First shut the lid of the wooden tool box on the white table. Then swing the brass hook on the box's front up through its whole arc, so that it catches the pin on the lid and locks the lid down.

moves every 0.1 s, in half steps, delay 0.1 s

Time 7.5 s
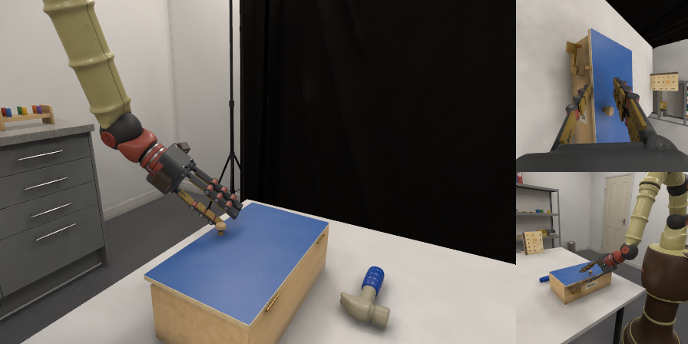C518 R481578405576564493559426468048e408437372

R500504498
hold
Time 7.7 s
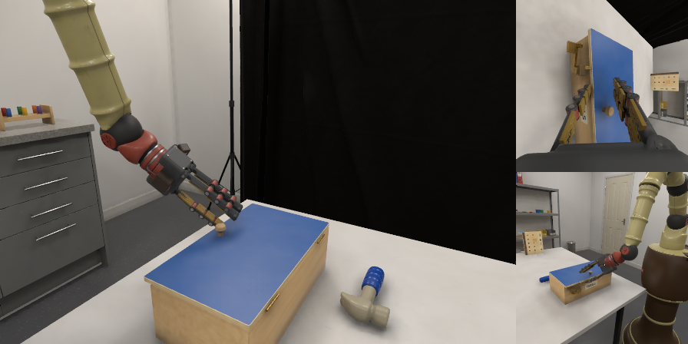C518 R481579405576564493559426468048e408438372

hold
R498498496
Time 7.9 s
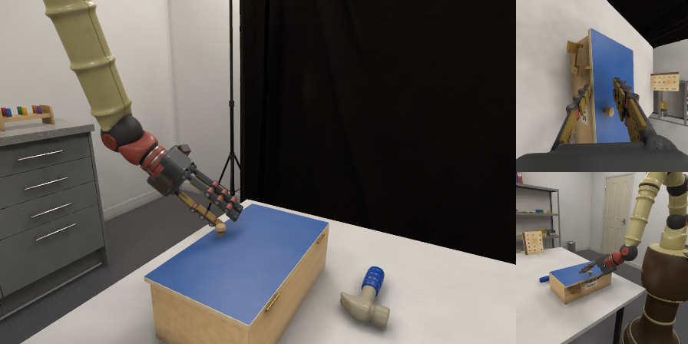C518 R481579405576564493559426468048e408438372

hold
hold
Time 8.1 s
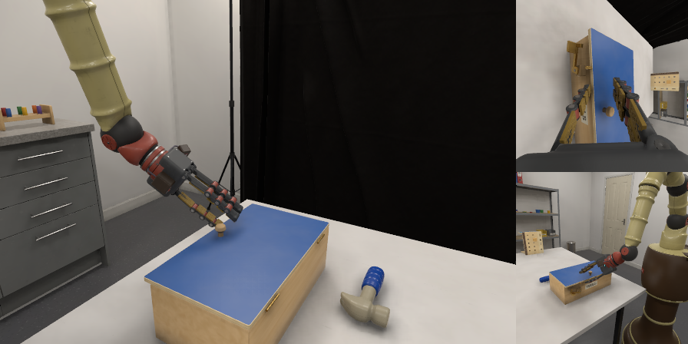C518 R481579405576564493559426468048e408438372

hold
R486494505502502500500
R473494513506506499500
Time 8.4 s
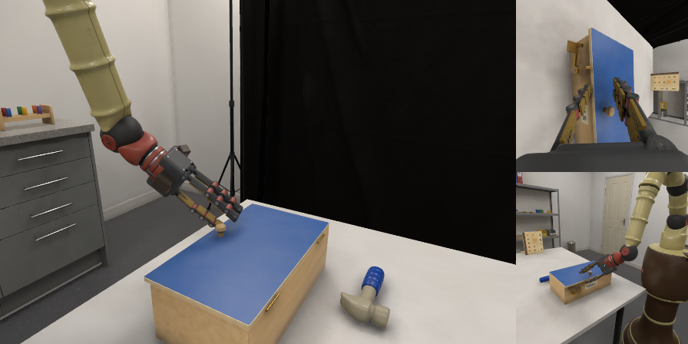C518 R481579405576564493559426468048e408438372

R470494517514510499500
R472496517520514500460
